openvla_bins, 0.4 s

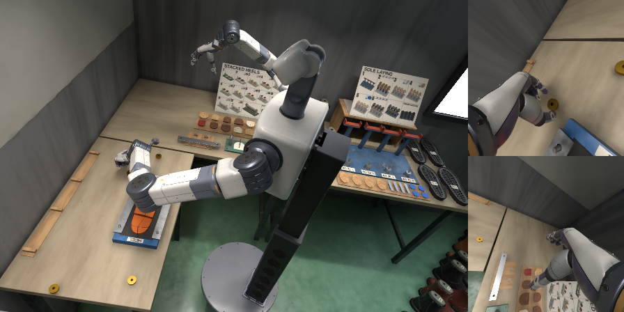R -141 -406 1329, -16 72 68, -89 -41 22, 96, tips 15 -12 123, 21 106 124, 4 106 125, -13 107 122, -28 104 102. L -486 57 1335, -16 72 68, 80 49 -33, 28, tips 15 -17 124, 15 -76 125, 6 -43 75, -10 -40 66, -21 -39 60. Camera 1066, 16 -72 -68

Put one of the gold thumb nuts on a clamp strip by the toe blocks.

128 128 128 128 128 128 255 128 128 128 128 128 128 128 128 128 128 128 128 128 128 128 127 135 132 123 149 148 74 128 128 128 128 128 128 128 128 128 128 128 128 128 128 128
